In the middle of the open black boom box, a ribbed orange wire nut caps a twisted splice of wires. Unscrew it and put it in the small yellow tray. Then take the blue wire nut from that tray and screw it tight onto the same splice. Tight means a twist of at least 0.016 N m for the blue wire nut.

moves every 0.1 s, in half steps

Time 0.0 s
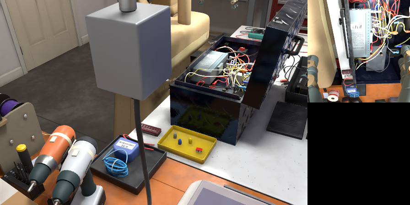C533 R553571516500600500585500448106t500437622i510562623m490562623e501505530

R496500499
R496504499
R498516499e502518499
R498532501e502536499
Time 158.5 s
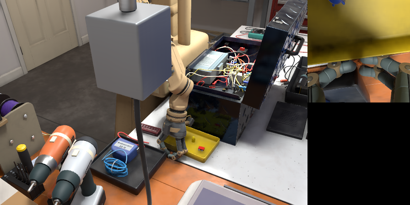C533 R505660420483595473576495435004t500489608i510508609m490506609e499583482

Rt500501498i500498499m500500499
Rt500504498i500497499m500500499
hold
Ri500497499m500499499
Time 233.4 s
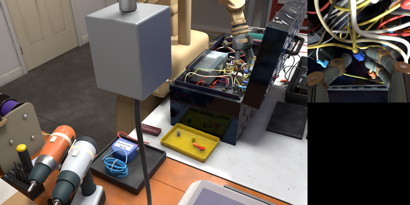C533 R577624490516591461580511559018t500483622i510516623m490515623e524543524

hold
R496500499509500493500
R493500498526500482500
R493500496539498475500
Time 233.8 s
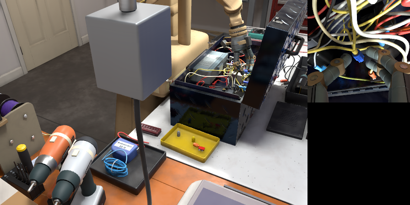C533 R577624491524593473580497560019t500483622i510516623m490516623e521542522

R492500494542498474500
R494500493544500473500
R494500493544500471500
R496500495542498472500
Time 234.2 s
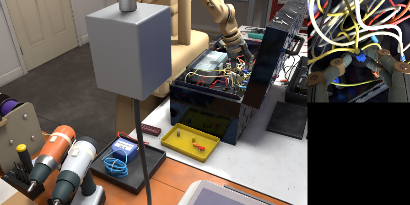C533 R576624490543590503576462554019t500483622i510516623m490516623e516541513

R496502495542498472500
R496502495541498470500
R497502497541498470500
R497502497542498472500
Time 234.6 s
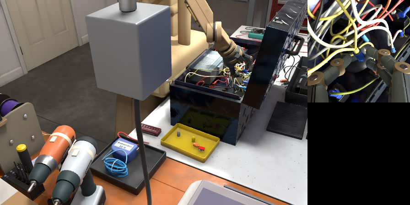C533 R576625489560574531564433537019t500483622i510516623m490516623e514547502

R497504497544498471500
R495504497544498471500
R495504497542500472500
R495504497531500477500
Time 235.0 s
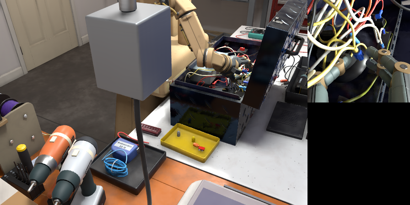C533 R576625489572547551548413513019t500483622i510516623m490516623e512560492

R496502499516500489500
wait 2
R498498501
hold
R498498501
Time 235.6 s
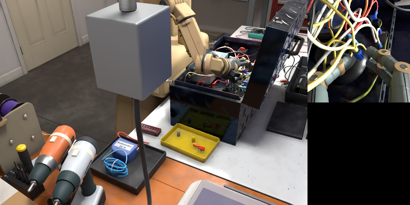C533 R576625489573543553546412509019t500483622i510516623m490516623e512563491

R499498502
hold
R498500501
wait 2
Rt500505500i500495500m500495500
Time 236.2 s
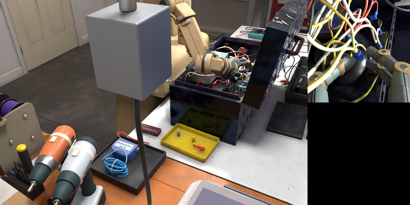C533 R576625489573543553546412510019t500483622i510516623m490516623e512563491

R498500499499500498500
Rt500505500i500495500m500495500
Rt500505500i500495500m500495500
Rt500505500i500495500m500495500
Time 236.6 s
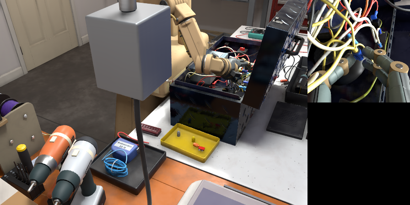C533 R576625489573543552545411510007t500489622i510510623m490510623e512564491

Rt500505500i500495500m500495500
Rt500501500i500499500m500495500
R496498501498500501500t500499500m500494500
R496496501488500508500m500494500
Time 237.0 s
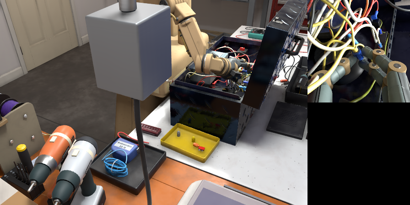C533 R576625489573545552546412511004t500490623i510510624m490505624e512563491

R499496502476500517500m500494499
R499496502472500518500t500504499i500497499m500498499
R499494502470502519500t500506498i500495498m500498498
R499494502470502519500
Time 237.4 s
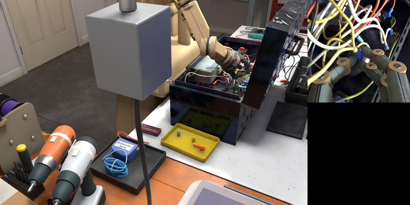C533 R576625489566565539558424529000t500491622i510509623m490501622e513553496

R499496502471500521500
R499496502471500521500
R499496502472502518500
R499496502472502518500
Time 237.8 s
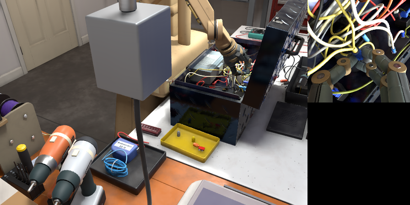C533 R577625489556580522568441544000t500491622i510509623m490501622e514546504

R499496502471500521500
R499496504471500521500
R499496502470500519500
R499498502470500519500
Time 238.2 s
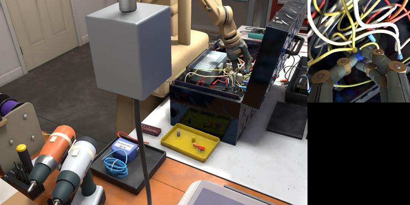C533 R577624490543590502575463555000t500491622i510509623m490501622e516541511

R499498504472502518500
R499498504472502518500
R499498504470502519500
R499498502470502519500
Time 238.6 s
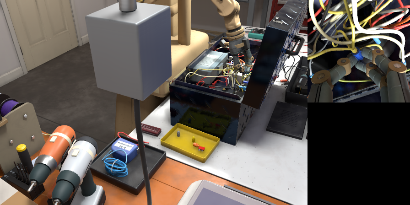C533 R577624490530594481579487560000t500491622i510509623m490501622e518540518

R499498502470502519500
R499500502471502521500
R501498502472502518500
R500498500482500509500
